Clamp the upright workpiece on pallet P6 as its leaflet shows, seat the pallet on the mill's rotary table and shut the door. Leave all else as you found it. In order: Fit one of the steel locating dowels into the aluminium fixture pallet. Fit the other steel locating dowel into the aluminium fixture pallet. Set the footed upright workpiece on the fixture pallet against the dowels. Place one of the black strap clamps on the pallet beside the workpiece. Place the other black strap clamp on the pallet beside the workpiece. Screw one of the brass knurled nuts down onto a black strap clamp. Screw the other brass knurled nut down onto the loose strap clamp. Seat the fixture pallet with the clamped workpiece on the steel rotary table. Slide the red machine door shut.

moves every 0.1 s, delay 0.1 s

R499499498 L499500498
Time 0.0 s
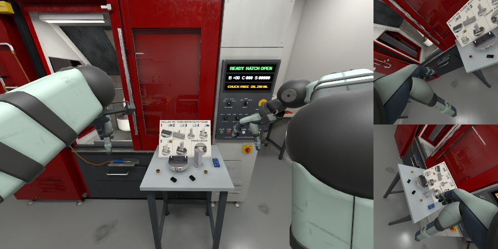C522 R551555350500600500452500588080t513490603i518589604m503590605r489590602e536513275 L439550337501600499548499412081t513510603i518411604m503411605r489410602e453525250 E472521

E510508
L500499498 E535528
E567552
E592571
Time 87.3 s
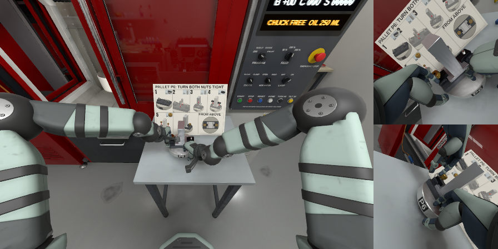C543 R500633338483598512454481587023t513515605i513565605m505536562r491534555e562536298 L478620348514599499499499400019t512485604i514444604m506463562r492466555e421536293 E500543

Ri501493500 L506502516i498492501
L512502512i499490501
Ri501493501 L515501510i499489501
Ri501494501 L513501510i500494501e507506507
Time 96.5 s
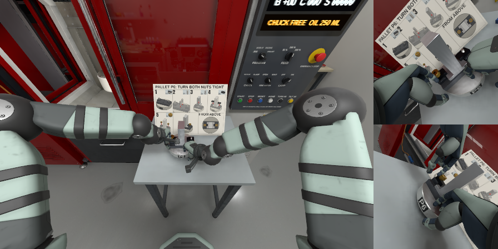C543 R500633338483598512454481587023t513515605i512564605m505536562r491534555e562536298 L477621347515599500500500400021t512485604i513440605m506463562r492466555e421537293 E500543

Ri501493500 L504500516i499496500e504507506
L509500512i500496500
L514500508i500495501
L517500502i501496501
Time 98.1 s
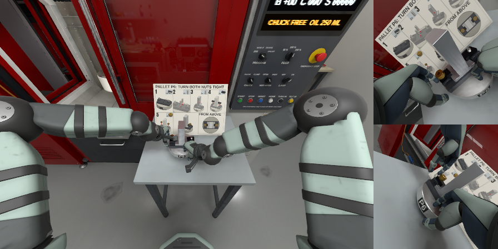C543 R500633338483598512454481587022t513515605i512564605m505536562r491534555e563536297 L476621350515599500500500400021t512485604i513439605m506463562r492466555e420538293 E500543

L513500509i501496500
L512500508
L508500508
L503500506
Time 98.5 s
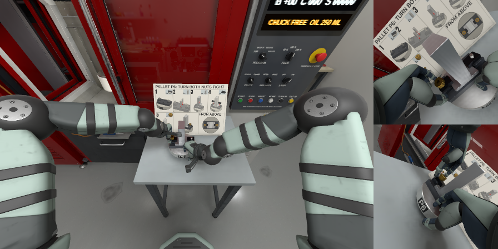C543 R500633338483598512454481587022t513515605i513563605m505536562r491534555e562536297 L480621354515599499500499400024t512485604i512435605m506463562r492466555e424539295 E500543

L500500503i500501500
hold
hold
hold
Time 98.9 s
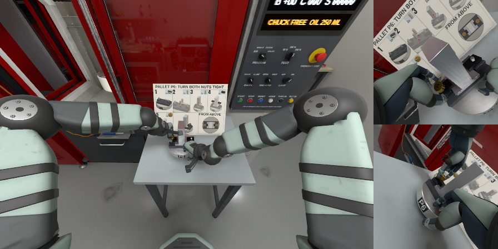C543 R500633338483598512454481587022t513515605i513564605m505536562r491534555e562536297 L480621356515599499500499400023t512485604i513436605m506463562r492466555e425539296 E500543

L500500501499494502500t501498500i500501500
L501500501499487505500
L502500501499483507500t501493499i501507499m499500499r500500499
L501500501498481507500t500499500i500502500m499500501r500501500
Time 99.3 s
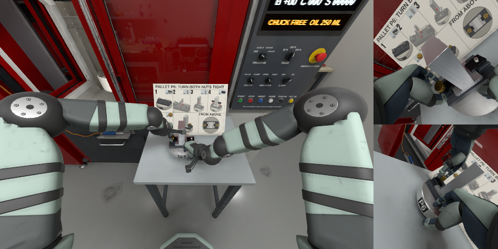C543 R500633338483598512454481587022t513515605i512563605m505536562r491534555e563536297 L480621356510599500512499401021t513484604i513437605m506463562r492466555e430538297 E500543

L500501502498481507500t500495500i500504500m500501500r500500499e534502507
L500501502499482506500t499502501i499499501m500500501r500500501
L501501501499485505500
L501500500499489504500
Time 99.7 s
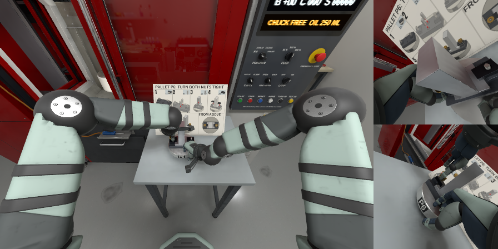C543 R500633338482598512454481587022t513515605i513563605m505536562r491534555e562536297 L480622356502600499537499407017t513481605i513440605m505463562r492466555e443538299 E500543

L500500500499494503500t500501500
hold
L499501501500500500500
hold
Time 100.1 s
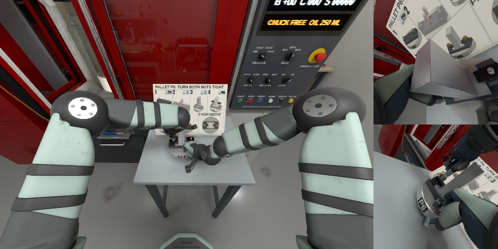C543 R500633338482598512454481587022t513515605i513564605m505536562r491534555e562536297 L480622356498600498545499411019t512482605i513439606m505463562r492466556e449539300 E500543

Lt500497500i500503500
Lt500494500i500507500
L499501500t500491500
Lt500494500i500507500
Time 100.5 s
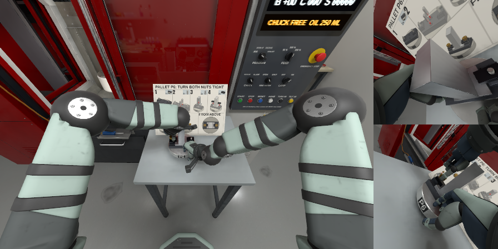C543 R500633338482598512454481587022t513515605i513564605m505536562r491534555e562536297 L480622356499600499544499410014t513479605i513443606m505463562r492466556e449539300 E500543

Lt501494498i501508498
Lt502480493i504521492m500500498r500500498
Lt503468485i506532483m500500497
Lt504464482i506535480r500500497
L501500500t504469486i504530485m500500497
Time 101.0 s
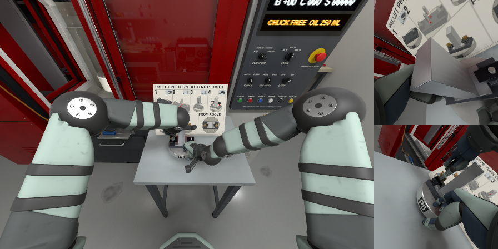C543 R500633338482598512454481587022t513515605i513564605m505536562r491534555e562536297 L480622356499600499544499410010t513477604i514446605m505463561r492466554e449539300 E500543

Lt504468485i505531484r500500498
Lt505466483i506534481m500500497r500500498
Lr500500498
Lm500500497r500500498
Lr500500498
hold
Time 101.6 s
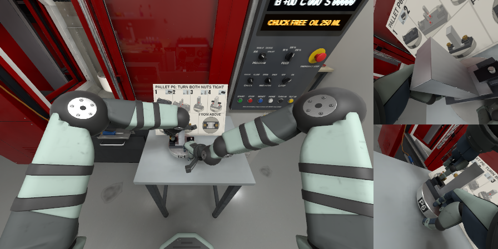C543 R500633338483598512454481587022t513515605i512564605m505536562r491534555e562536297 L480622356499600499544499410009t512476604i513446605m505463556r492466550e449539300 E500543

L501500501500501500500t506466483m500500498r500499498
L501500501500505500500
L501500501500509500500
L501500500500511500500
L501500500499512499500i507533481m500499499r500499499
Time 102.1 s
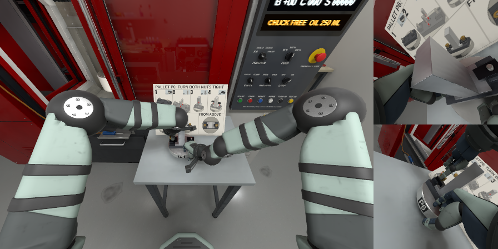C543 R500633338483598512454481587022t513515605i512564605m505536562r491534555e562536297 L480622356498600499539499408009t513476604i513446605m505463554r492465548e447538299 E500543

L501500501499512499500
L502500501500512499500
L502500501500512500500
L502500500500512500500
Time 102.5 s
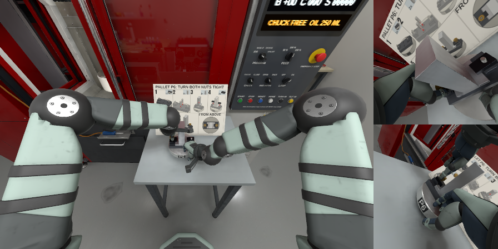C543 R500633338483598512454481587022t513515605i512564605m505536562r491534555e562536297 L480622356499600498523499403009t516476604i513446605m505462553r492464547e442538299 E500543

L502500500500512500500
L502500500500512499500t500466483i507534481
Ri502494500 L503500500499508499500
hold
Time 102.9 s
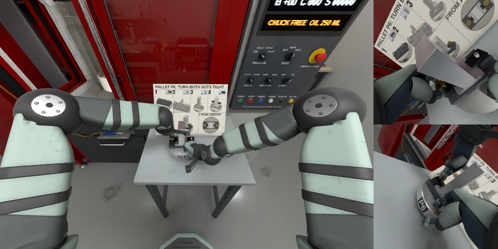C543 R500633338483598512454481587022t513515605i512563605m505536562r491534555e562536297 L479622356498600499507499400009t516476604i513446605m505462553r492464547e437537298 E500543

L503500500500501500500
Ri501494500
hold
L500500500500500500500
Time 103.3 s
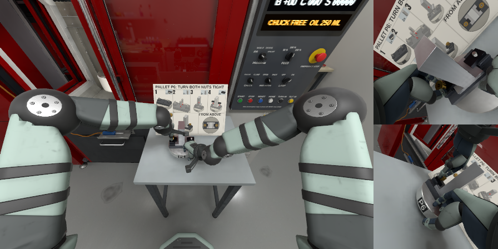C543 R500633338483598512454481587022t513515605i513563605m505536562r491534555e562536297 L479622356498600498505499400009t515476604i513446605m505462553r492464547e436537297 E500543

hold
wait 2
Ri500494500 L500500500t499466483
hold
hold
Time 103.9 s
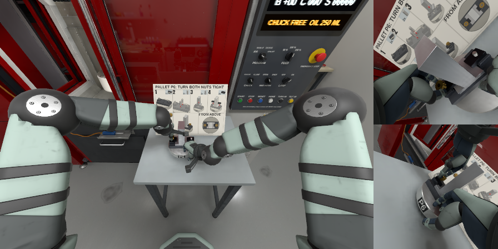C543 R500633338483598512454481587022t513515605i513563605m505536562r491534555e562536297 L479622356498600499505499400009t514475604i513446605m505462553r492464547e436537297 E500543

hold
Lt501468485i507533482
Lt500484495i503517494
Lt501500500i500500501
Ri501495500 Lt500501500i500499500
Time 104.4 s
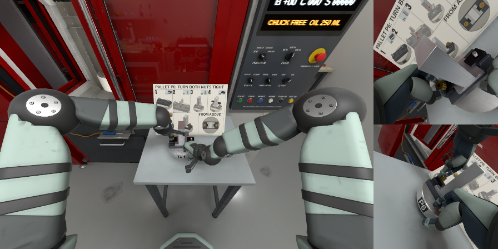C543 R500633337482598512454481587022t513515605i513564605m505536562r491534555e562536297 L479622356498600499505499400009t513476604i513446605m505462553r492464547e435537297 E500543

hold
Lt500500499i500500499
Lt500501500
Ri500494500 Lt500505500i500496500m500500501r500500501
Lt500509500i501492500m500501504r500501504
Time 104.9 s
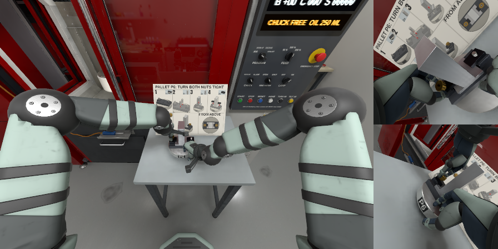C543 R500633338482598512454481587022t513515605i513564605m505536562r491534555e562536297 L479622356498600499505499400013t513478604i512443605m505462553r492464547e435537297 E500543

Lt500506500m500502506
Li500498500m500501506r500501505
Lm500500505r500501504
Lt500499500m500500504r500501504
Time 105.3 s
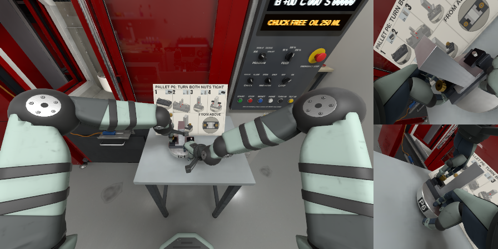C543 R500633338482598512454481587022t513515605i512564605m505536562r491534555e562536297 L479622356498600499505499400022t513485604i513436605m505464558r492465551e435537297 E500543

hold
Ri501493500
Lt499500500
hold
Li500501500
L501500501500496500500t500499500i500502499
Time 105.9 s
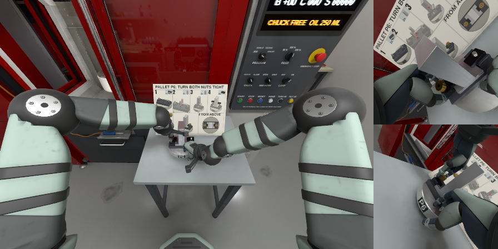C543 R500633338482598512454481587022t513515605i513564605m505536562r491534555e562536297 L479622356498600499505499400021t513484604i513437606m505464562r492466555e435537297 E500543

L504500500500488500500t501494500i501508499r500500499
L505500500500485500500t500499500i500501500r500500501
L504500500500485500500t500496500i500504500r499500500
L501500500500490500500t500502500i500497500r500500501
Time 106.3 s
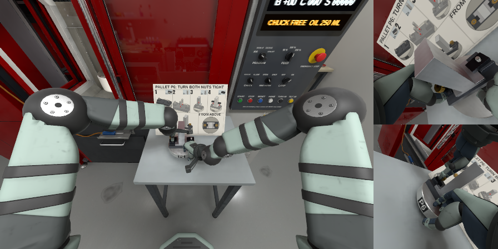C543 R500633338482598512454481587022t513515605i513564605m505536562r491534555e562536297 L480622356499600498520499402016t513481604i513441605m505464562r492466555e440537298 E500543

Li500498500
hold
hold
hold
L499501501t500496500i500503500
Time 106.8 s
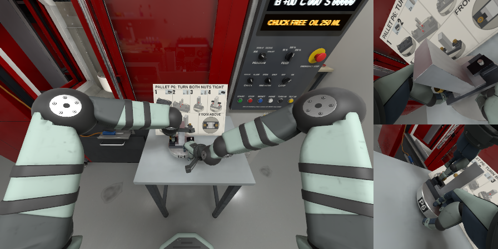C543 R500633338482598512454481587022t513515605i513564605m505536562r491534555e562536297 L481622356499600498526499404019t513483604i513439605m505464562r492466556e444537298 E500543

L497501501t500493500i500507500
Lt500490500i500510500
Lt500497499i500503499r500500499
Lt501487496i502513495m500500499r500500498
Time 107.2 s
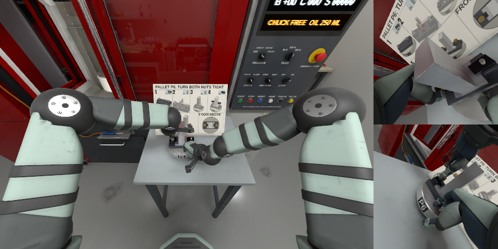C543 R500633338482598512454481587022t513515605i513564605m505536562r491534555e562536297 L480622356499600498526499403011t513477605i513443606m505464562r492466556e443537298 E500543

Lt502474489i504526488m500500497r500500497
Lt504467484i506532483
Ri500493500 Lt503469485m500500497r500500498
Lt503471487i502529486m500500497r500500498
L499500500499505500500t504468485i504532484r500500498
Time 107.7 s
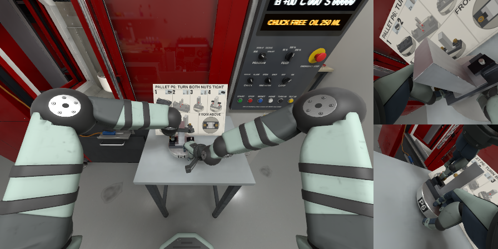C543 R500633337482598512454481587022t513515605i513564605m505536562r491534555e562536297 L480622356499600498526499403008t513475603i514445604m505464559r492466553e443537298 E500543

Ri500492500 L498500500499510500500t505468484m500500497r500500498
L498500500500512500500r500500498
L498500500500511500500i505532483m500500497r500500498
L499500500500507500500
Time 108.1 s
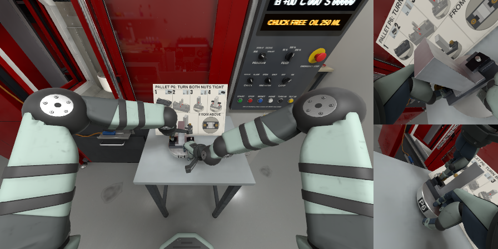C543 R500633337482598512454481587022t513515605i512564605m505536562r491534555e562536297 L480622356499600498515498401008t515475604i514445605m505464556r492466550e440537298 E500543

Lt501469484m500499498r500499498
L499500500500501500500
Ri501493500
hold
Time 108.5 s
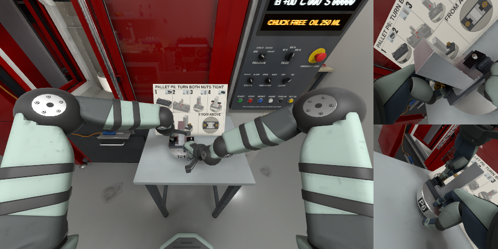C543 R500633337482598512454481587022t513515605i512564606m505536562r491534555e562536297 L480622356498600498509499400008t516474604i513445605m505463553r492465548e438537297 E500543

L499500500499501500500r500499499
L499500500499504500500
L499500500500508500500
L499500500500511500500
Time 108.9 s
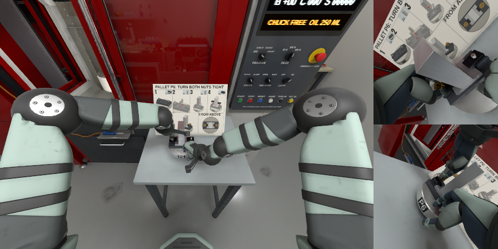C543 R500633337482598512454481587022t513515605i513564606m505536562r491534555e562536297 L480622356498600498505498400008t516474603i513445605m505463553r492464547e437537297 E500543

L499500500500511500500
L499500500500507500500t498469485
hold
Ri501493499
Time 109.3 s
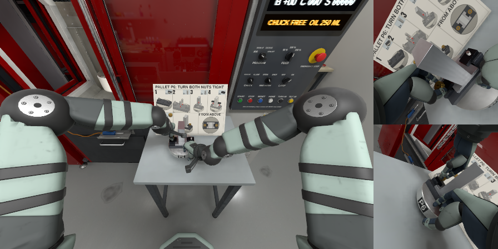C543 R500633337482598512454481587022t513515605i513563606m505536562r491534555e562536297 L480622356498600499493498400008t518474603i513445605m505463553r492464547e433537297 E500543

hold
L499500500499501500500
L499500500499505500500
L499500500500509500500t496470485i506533483
L499500500500511499500
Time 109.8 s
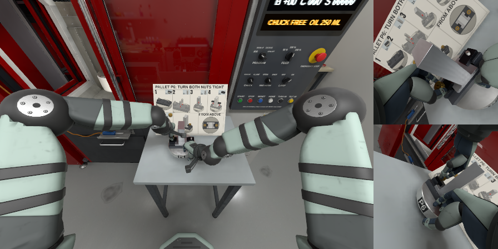C543 R500633337482598512454481587022t513515605i513564605m505536562r491534555e562536297 L480622356498600498490498400008t517474603i513445605m505463553r492464547e432537296 E500543

L499500500500511499500
hold
L499500500500503500500
Lt495470485i506533482
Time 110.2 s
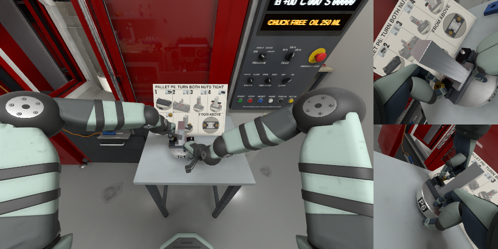C543 R500633337482598512454481587022t513515605i513564605m505536562r491534555e562536297 L480622356499600499478498403008t517474603i513445605m505463553r492464547e428537296 E500543

hold
Ri500492501
L499500500500504500500
L499500500500508500500t494470485
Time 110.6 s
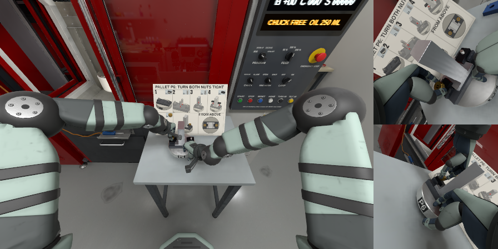C543 R500633337482598512454481587022t513515605i513564605m505536562r491534555e562536297 L480622356498600499477498403008t517474603i513445605m505463553r492464547e428537296 E500543

L499500500499510500500
L498500501499510500500
Ri501493499 L498500501
L498500501500503500500e495504501
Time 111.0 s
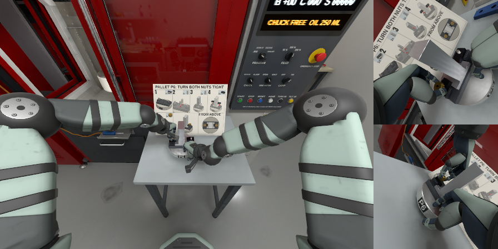C543 R500633337482598512454481587022t513515605i512563606m505536562r491534555e562536297 L480622356498600498466498406008t516474603i513445605m505463553r492464547e425538295 E500543

hold
hold
R502500497t499499500i500493499 Lt498477490i505527488
R503486497495500496500t499498499i500495499 L499499500t499491497i501510497
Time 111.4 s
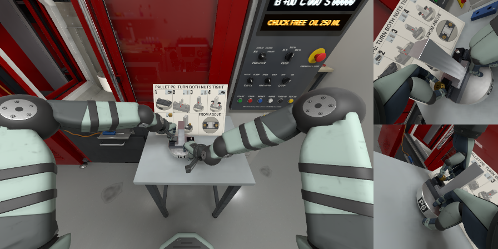C543 R500633338482598512454481587022t513515605i513563606m505536562r491534555e562536297 L480622356498600498464498407008t514475604i513445605m505463553r492464547e424539295 E500543

R508478499496503496500t500498500i500496499 Lt502499500i500499500
R517476499498507496500i500505500 L499497499t501499500
R530482498497511495500i500506501 L499490498t500499499i500498500
R539487498496514494500i500505501 L498484496501500499500t500499499
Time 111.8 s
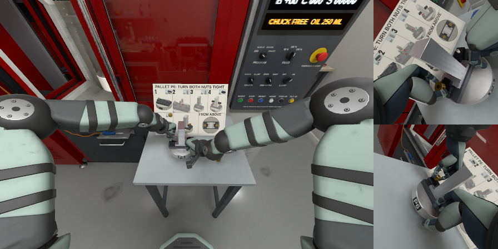C544 R504626336488599508457487590022t513513605i513560605m505536562r491534555e563528290 L480622355498600498464497407012t517477604i513443605m505463553r492464547e424538294 E500543

R545491499495517494500i500503500 L492485486502502497500t500502500i500498500
R548494500494519493500 L487492475503504494500t499508500i500493500m500501503r500501502
R545498499494518493500 L494503466505505492500t498510501i500491501m500500505r500501504
R541502499495516494500 L505512462506505490500t497508501m500500505r500500505
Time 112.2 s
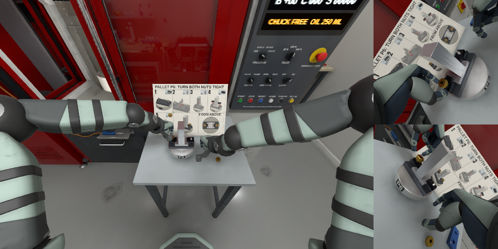C543 R522622336497600503478497598025t513513605i513565605m505536562r491534555e566522283 L477617350502600501461501408015t516479604i512440605m505463554r492465547e416536289 E500543

R535508499496512496500 L514519468504505492500i500498500m500500505r500501505
R528512500497509497500 L517521478502503495500t498502500m500500504r500501504
R520516499 L517520488501502498500m500500504r500501503
R512515499500502499500 L513517493
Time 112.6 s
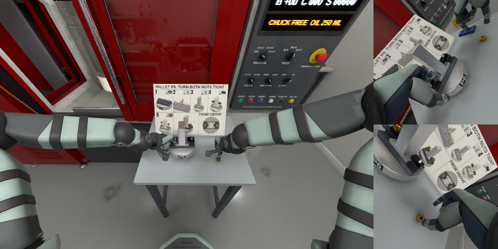C543 R537625336504600496497504600025t513513605i513566605m505536562r491534555e569522283 L482623339513599507456512411025t514487604i513435605m505463560r492466553e410540288 E500543

R506511498500501499500 L508511496500500499500r500500501
R503506498 L504506497
L501502498
hold
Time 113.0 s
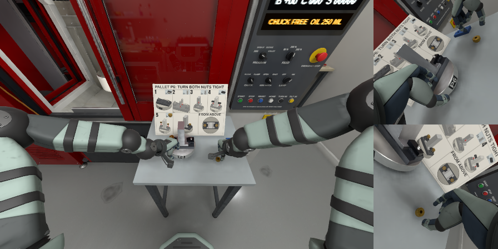C544 R540630336505600495499505600025t513513605i513566605m505536562r491534555e569524285 L485628336515599507456513411025t513487604i513435605m505463562r492466555e413543291 E500543

hold
hold
hold
L500500499
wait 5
R499500499 L501499497
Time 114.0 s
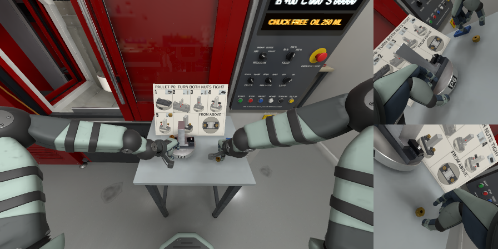C543 R540630336505600496499505600025t513513605i513566605m505536562r491534555e569524285 L485628337515599507456513411025t513487604i513435605m505463562r492466555e413543291 E500543

hold
hold
L500499499
Le498504501
hold
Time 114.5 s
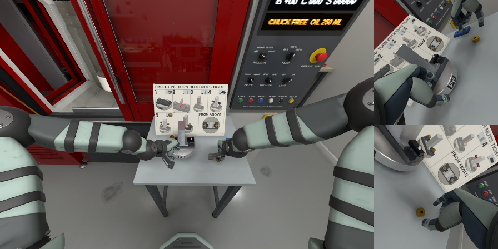C543 R540630336505600496499505600025t513513605i513566605m505536562r491534555e568524285 L486628336515599507456513411025t513487604i513435605m505463562r492466555e413543291 E500543

hold
R500503499501500501500 L500503500501501501500
R500508500502501502500 L500507501
R500513501503501502500 L500510500
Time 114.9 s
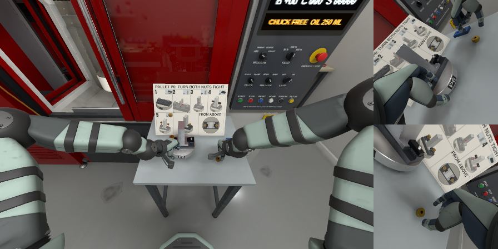C543 R540630336505600496499504600025t513513605i513566605m505536562r491534555e569525286 L486629336514599507455513411025t513487604i513435605m505463562r492466555e413544292 E500543

R500516502503500502500 L500509500
R500516500502500502500e505515512 L500508499
R500516499 L500507499
R501514499 L501505498
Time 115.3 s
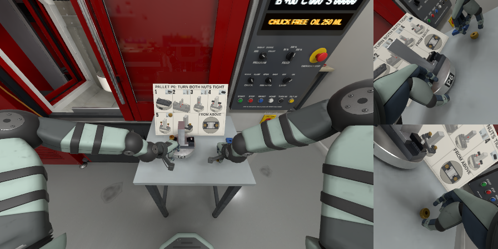C544 R540637337502600499500501600025t513513605i513566605m505536562r491534555e569529290 L486633337514599507455513412025t513487604i513435605m505463562r492466555e413546293 E500543

R500511499 L500505498
R500508499 L500507498i500499500
R500506500 L500508499i501499501
R501503500 L500508499499501501500
